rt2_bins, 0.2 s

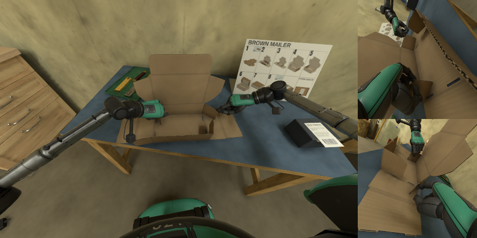R 496 -320 829, 8 25 -97, 33 91 26, 0, tips 33 78 95, 28 109 122, 5 40 64, -10 38 59, -22 37 54. L 514 22 841, 49 -5 -87, -7 99 -9, 0, tips 18 -42 101, 19 -57 107, 7 -45 62, -10 -43 56, -22 -42 51. Base. Head -9 43. Camera 136 -13 1278, 63 -11 -77, -15 -99 2

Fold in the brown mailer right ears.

0 108 147 137 111 144 86 255 128 128 128 128 128 128 128 128 128 128 128 128 128 128 128 128 128 128 128 128 128 255 128 128 128 128 128 128 128 128 128 128 128 128 128 128 128 128 128 128 128 128
